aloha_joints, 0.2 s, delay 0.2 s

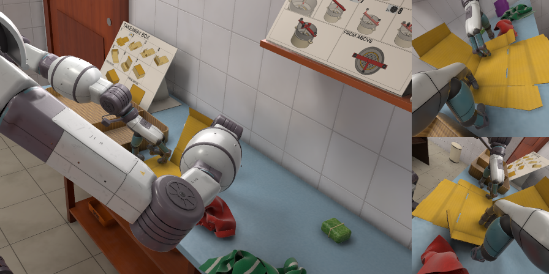R joints 56 50 -57 95 84 -65 -51, 624 -224 32, -1 -12 -99, 12 99 -12, 70, tips 21 13 153, 30 103 154, 6 103 154. L joints 64 41 -82 106 40 -40 22, 604 2 1, 7 -6 -100, -62 78 -9, 28, tips 24 -25 133, 24 -92 135, 9 -54 93. Torso joints 536. Base. Camera -148 -1115 893, 58 65 -50, 77 -63 8
[1.113, 0.716, -1.425, 1.845, 0.707, -0.707, 0.382, 0.23, 0.024, -0.025, 0.133, 0.024, -0.092, 0.135, 0.009, -0.054, 0.093, 0.976, 0.868, -0.996, 1.659, 1.463, -1.143, -0.898, 0.59, 0.021, 0.013, 0.153, 0.030, 0.103, 0.154, 0.006, 0.103, 0.154, 0.536, 0.000, 0.000, 0.000]

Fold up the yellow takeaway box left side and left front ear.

[1.178, 0.706, -1.497, 1.812, 0.842, -0.638, 0.246, 0.24, 0.025, -0.024, 0.134, 0.024, -0.092, 0.136, 0.009, -0.054, 0.093, 0.977, 0.869, -0.995, 1.660, 1.463, -1.143, -0.898, 0.58, 0.021, 0.013, 0.153, 0.030, 0.103, 0.154, 0.006, 0.103, 0.154, 0.536, 0.000, 0.000, 0.000]
